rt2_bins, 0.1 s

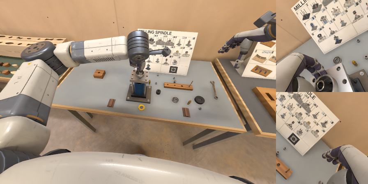R 570 -346 293, 0 0 -100, 99 17 0, 96, tips 15 -12 123, 21 106 124, 4 106 125, -13 107 122, -28 104 102. L 532 53 193, -1 2 -100, -99 -15 0, 41, tips 16 -17 124, 24 -73 125, 6 -73 126, -10 -43 56, -22 -42 51. Camera 125 10 549, 61 8 -79, 13 -99 0

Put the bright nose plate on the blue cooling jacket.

0 128 128 128 128 128 128 0 128 128 128 128 128 128 128 128 128 128 128 128 128 128 128 128 128 124 128 128 128 184 128 128 128 128 128 128 128 128 128 128 128 128 128 128 128
